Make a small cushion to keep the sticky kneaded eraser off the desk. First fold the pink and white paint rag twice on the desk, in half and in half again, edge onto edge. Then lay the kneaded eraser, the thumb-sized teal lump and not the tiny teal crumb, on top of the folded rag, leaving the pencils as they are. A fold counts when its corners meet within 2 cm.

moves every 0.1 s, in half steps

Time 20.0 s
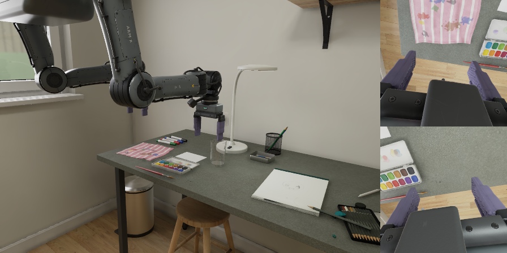C513 R519568502500600500578500438094e463515431 L438558566500600500578500438094e370514508

hold
B501503500
B503512500
B505525500
B508537500
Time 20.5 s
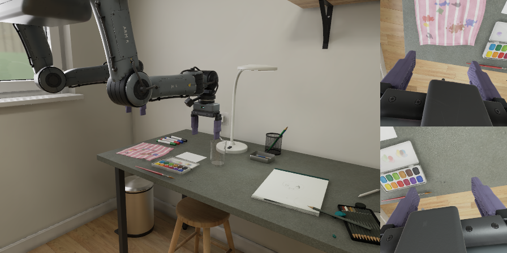C513 R515568507500600500578500438094e459515435 L434558571500600500578500438094e367514512

B511547500
B513554499
B513559499
B514562500
B514561500
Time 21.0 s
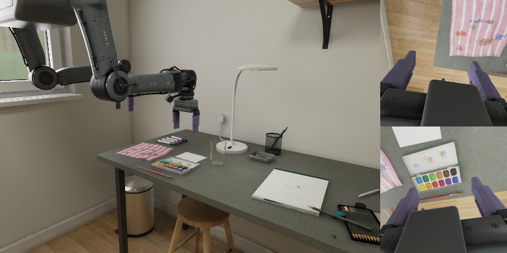C513 R494568533500600500578500438094e440515459 L414558597500600500578500437094e347514536

B513558499
B512553499
B510545500
B508536500
B506524500
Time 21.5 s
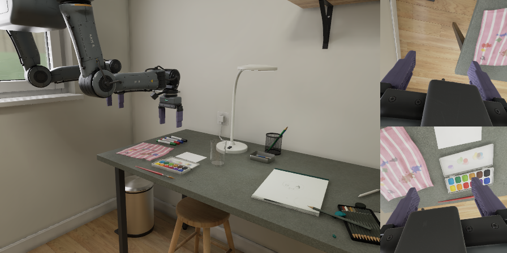C513 R478568553500600500578500437094e423515481 L397558618500600500578500437094e330514558

B503512500
hold
hold
hold
hold
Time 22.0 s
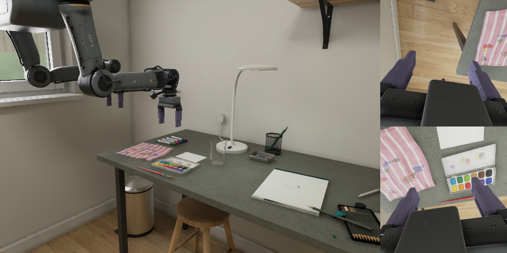C513 R478568554500600500578500437094e421515483 L397558618500600500578500437094e328514560

hold
hold
R500500500500498500493 L503502499500502500493
R496504505500484500500 L509508492500512500500
R494510511500468500485 L518514485500524500485
R493512515500462500500 L521518480500530500500
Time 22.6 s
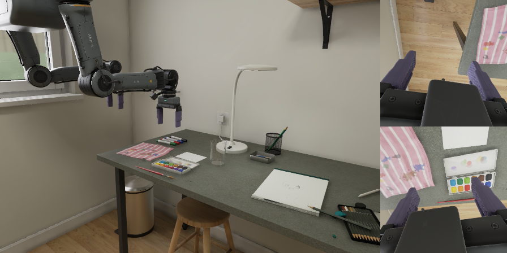C513 R477568555500600500583500444094e421515484 L398559617500600500574500433094e329514560

R491512514500462500478 L523520480500530500478
R491512514500462500500 L521520482500530500500
R491512514500462500492 L521518482500530500493
R493510515500462500500 L521518482500530500500
R493510515500462500493 L521518480500530500492
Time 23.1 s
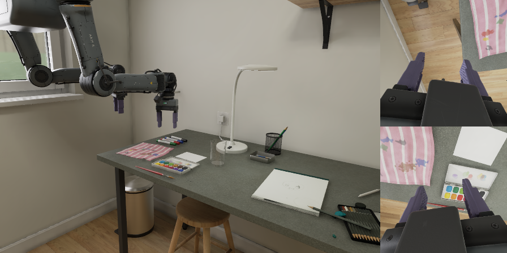C513 R475572559500600500598500481064e422514486 L405565612500600500549500413064e331514559

R492512512500462500500 L521520480500530500500
R492512512502462501492 L523518482501530498493
R493512515502462501500 L521518482499530497500
R493512515500462500493 L521518482498530499492
R492510512500462500500 L523518482500530500500
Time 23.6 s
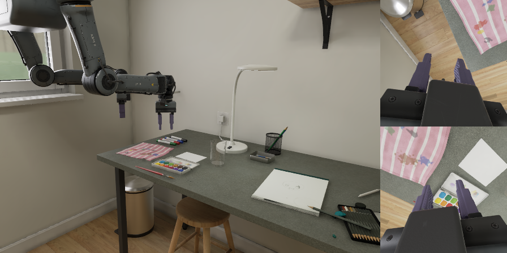C513 R472575563500600500598500518042e423514488 L411570606500600500522500402041e334513559

R492512512500462500500 L523518480500530500500
R491512514500462500500 L521520480500530500500
R491512514500462500500 L521518482500530500500
R493510515500462500500 L520518484500528500500
R493512515500462500500 L521520482500528500500
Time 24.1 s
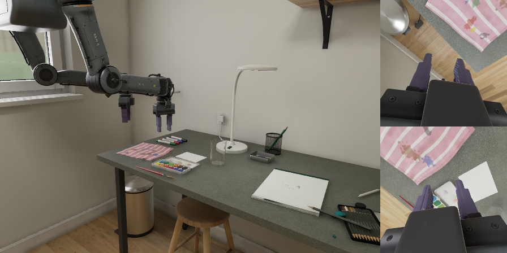C513 R470579567500600500585500552042e426513490 L417575601500600500493500400041e337512561

R492512512500462500500 L521520480500530500500
R492510512500462500500 L521518482500530500500
R494512513500464500500 L521518482501530498500
R493512515500464500500 L521518482501530498500
R491510514502462501500 L521518482498530499500
